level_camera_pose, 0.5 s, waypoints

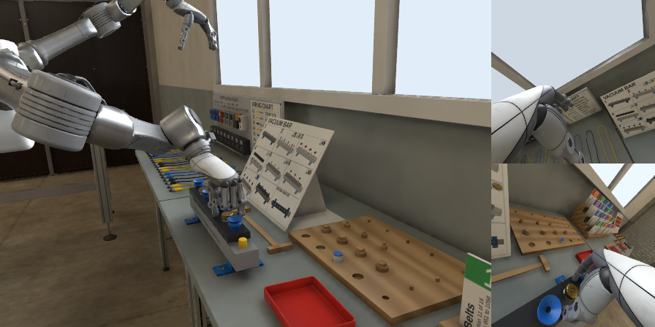R -59 322 814, 0 100 0, 78 0 -63, 33, tips 13 17 134, 16 85 136, 7 47 80, -11 43 71. L -159 -91 1338, 0 100 0, -84 0 -54, 104, tips 9 10 133, 25 -112 135, 6 -113 135, -11 -113 131. Camera 415, -1 24 97, 100 5 0
R485580453500600500578500437033t500500500i500500500m500500500r500500500 L460477585500600500416500446104t500500500i500500500m500500500r500500500

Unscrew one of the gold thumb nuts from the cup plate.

R485580453500600500578500437019t502508500i500488500 L460477584
